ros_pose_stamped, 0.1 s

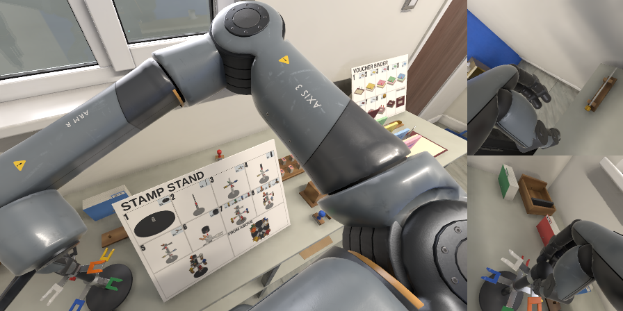R 382 194 202, -1 0 -100, 74 67 0, 20, tips 15 25 123, 25 63 125, 6 61 124, -13 41 61. L 378 445 262, 0 0 -100, 91 -42 0, 42, tips 16 -18 123, 26 -76 124, 6 -76 124, -13 -40 67. Base. Camera 121 -40 624, 61 -35 -72, -49 -87 0
right_pose: {position: {x: 0.3824, y: 0.1936, z: 0.2018}, orientation: {x: -0.407, y: -0.913, z: 0.001, w: 0.003}}
right_gripper: {position: 0.0204}
right_thumb: {thumb_x: 0.0153, thumb_y: 0.0249, thumb_z: 0.1233}
right_index: {index_x: 0.0249, index_y: 0.0626, index_z: 0.1252}
right_middle: {middle_x: 0.0056, middle_y: 0.0611, middle_z: 0.1243}
right_ring: {ring_x: -0.0132, ring_y: 0.0405, ring_z: 0.0613}
left_pose: {position: {x: 0.3782, y: 0.4449, z: 0.2623}, orientation: {x: -0.844, y: -0.537, z: 0.000, w: 0.000}}
left_gripper: {position: 0.0418}
left_thumb: {thumb_x: 0.0161, thumb_y: -0.0177, thumb_z: 0.1232}
left_index: {index_x: 0.0262, index_y: -0.0757, index_z: 0.1242}
left_middle: {middle_x: 0.0056, middle_y: -0.0763, middle_z: 0.1241}
left_ring: {ring_x: -0.0131, ring_y: -0.0404, ring_z: 0.0666}
base: {forward: 0.0000, left: 0.0000, turn_left: 0.000}

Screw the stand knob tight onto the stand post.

right_pose: {position: {x: 0.3818, y: 0.1943, z: 0.2017}, orientation: {x: -0.516, y: -0.856, z: 0.002, w: 0.004}}
right_gripper: {position: 0.0055}
right_thumb: {thumb_x: 0.0183, thumb_y: 0.0410, thumb_z: 0.1195}
right_index: {index_x: 0.0240, index_y: 0.0524, index_z: 0.1222}
right_middle: {middle_x: 0.0056, middle_y: 0.0539, middle_z: 0.1212}
right_ring: {ring_x: -0.0132, ring_y: 0.0410, ring_z: 0.0587}
left_pose: {position: {x: 0.3780, y: 0.4451, z: 0.2622}, orientation: {x: -0.844, y: -0.537, z: 0.000, w: 0.000}}
left_gripper: {position: 0.0416}
left_thumb: {thumb_x: 0.0163, thumb_y: -0.0177, thumb_z: 0.1232}
left_index: {index_x: 0.0262, index_y: -0.0766, index_z: 0.1242}
left_ring: {ring_x: -0.0132, ring_y: -0.0404, ring_z: 0.0667}
